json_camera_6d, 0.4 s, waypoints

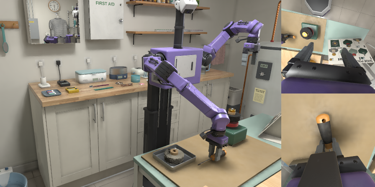R 369 316 1129, -3 96 29, 57 25 -78, 28. L 661 -185 1377, -2 96 29, 82 -15 55, 92. Base. Camera 657, 2 -96 -29
{"right": {"position": [0.369, 0.316, 1.129], "rotation": [0.822, -0.144, 0.551, 0.568, 0.251, -0.783], "gripper": 0.028}, "left": {"position": [0.661, -0.185, 1.377], "rotation": [-0.570, -0.248, 0.783, 0.821, -0.145, 0.552], "gripper": 0.092}, "base": [0.000, 0.000, 0.000]}

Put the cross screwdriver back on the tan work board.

{"right": {"position": [0.369, 0.322, 1.131], "rotation": [0.823, -0.152, 0.548, 0.568, 0.252, -0.783], "gripper": 0.000}, "left": {"position": [0.661, -0.185, 1.377], "rotation": [-0.570, -0.248, 0.783, 0.821, -0.145, 0.552], "gripper": 0.092}, "base": [0.000, 0.000, 0.000]}
